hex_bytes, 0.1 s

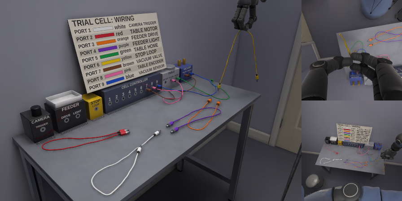R 448 161 1183, 0 100 2, -82 1 -57, 0, tips 0 -9 159, 15 6 160, -15 5 160. Camera 505, 0 41 91, 100 0 0

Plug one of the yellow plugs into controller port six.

7C881571B7F1813713FFF800800800800800800800800800
